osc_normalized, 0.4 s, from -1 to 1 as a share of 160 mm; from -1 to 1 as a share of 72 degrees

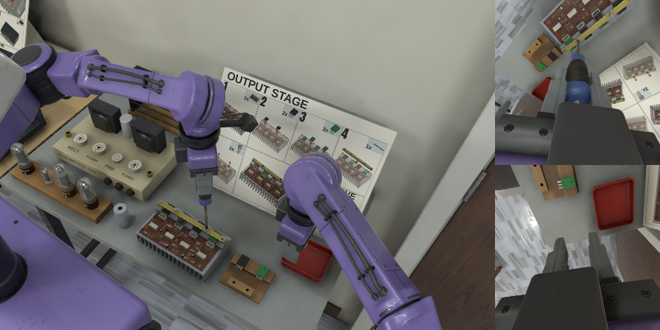R 429 -221 971, 0 0 -100, 100 3 0, 30. L 414 -17 1041, 2 -1 -100, 74 68 0, 29. Base. Camera 10 -355 1709, 55 33 -76, 56 -83 4

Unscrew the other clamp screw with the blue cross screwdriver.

[0.000, 0.000, 0.000, 0.000, 0.000, 0.000, 0.37, -0.002, -0.001, 0.000, 0.001, 0.004, 0.713, 1.00, 0.000, 0.000, 0.000]
